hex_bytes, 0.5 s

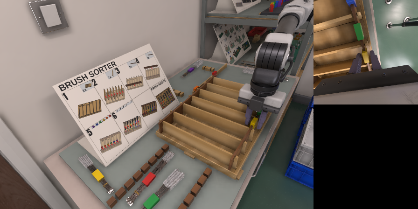R 273 418 443, 0 100 0, 75 0 -66, 26. Base. Camera 1308, -6 58 81, 99 10 0

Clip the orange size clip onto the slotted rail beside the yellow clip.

9395A9623800800800C30800800800
